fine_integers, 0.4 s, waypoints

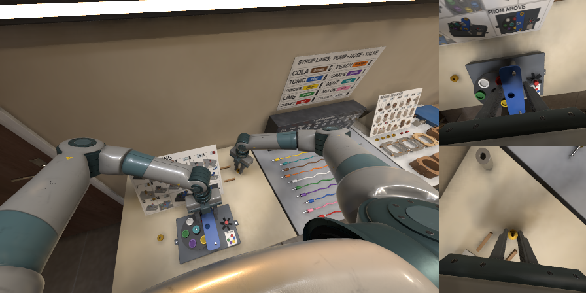R 553 -270 21, 0 0 -100, -87 -50 0, 27. L 309 -23 121, -23 0 -97, -1 -100 0, 59. Base. Camera 132 -24 811, 62 -18 -76, -28 -96 0
55317,-27042,2133,-27150,15779,4,2670,30911,-2313,12106,31197,-206,-3666,5882,0,0,0

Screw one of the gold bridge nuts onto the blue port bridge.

50058,-23673,6500,-28325,13491,-7,1679,30914,-2194,13093,31202,-213,-3549,6886,-3,13,3
